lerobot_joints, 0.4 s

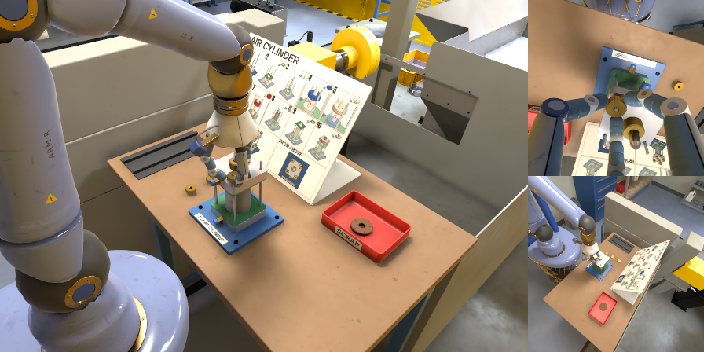R joints 0 0 5 121 0 59 -64, 393 30 165, 1 0 -100, 36 93 0, 26, tips 0 -20 144, 19 9 145, -19 12 146. Torso joints 503. Base. Camera 1 -407 646, 57 52 -64, 69 -72 3
{"j1.pos": -0.1, "j2.pos": -0.1, "j3.pos": 4.9, "j4.pos": 120.8, "j5.pos": 0.1, "j6.pos": 58.9, "j7.pos": -64.0, "grip.pos": 18, "thumb_x.pos": 0.0, "thumb_y.pos": -19.7, "thumb_z.pos": 144.1, "index_x.pos": 19.0, "index_y.pos": 9.0, "index_z.pos": 144.5, "middle_x.pos": -19.1, "middle_y.pos": 11.8, "middle_z.pos": 145.8, "t1.pos": 503.4, "forward.pos": 0.0, "left.pos": 0.0, "turn_left.pos": 0.0}

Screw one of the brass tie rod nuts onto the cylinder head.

{"j1.pos": -0.2, "j2.pos": 0.1, "j3.pos": 4.9, "j4.pos": 120.8, "j5.pos": 0.1, "j6.pos": 58.7, "j7.pos": -63.8, "grip.pos": 19, "thumb_x.pos": 0.0, "thumb_y.pos": -25.9, "thumb_z.pos": 146.7, "index_x.pos": 18.0, "index_y.pos": 10.0, "index_z.pos": 146.5, "middle_x.pos": -16.1, "middle_y.pos": 9.8, "middle_z.pos": 146.8, "t1.pos": 503.4, "forward.pos": 0.0, "left.pos": 0.0, "turn_left.pos": 0.0}
